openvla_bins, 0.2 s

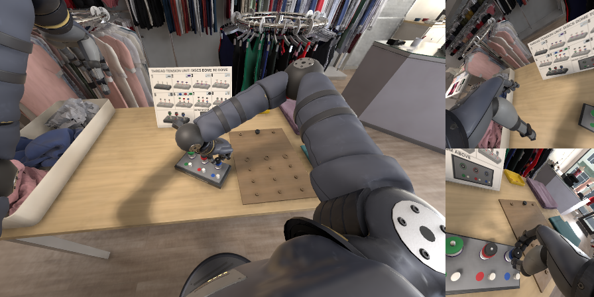R -19 42 579, 0 67 74, 72 -51 47, 23, tips 15 28 124, 23 67 124, 6 65 124, -10 43 56, -22 42 51. L -305 -178 386, 0 67 74, 47 65 -59, 96, tips 15 12 123, 21 -106 124, 4 -106 125, -13 -107 122, -28 -104 102. Base. Camera 544, 0 -67 -74

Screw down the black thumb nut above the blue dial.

128 128 128 128 128 128 83 128 125 128 128 129 128 128 130 128 128 127 130 128 127 130 128 128 128 128 128 128 255 128 128 128 128 128 128 128 128 128 128 128 128 128 128 128 128 128 128
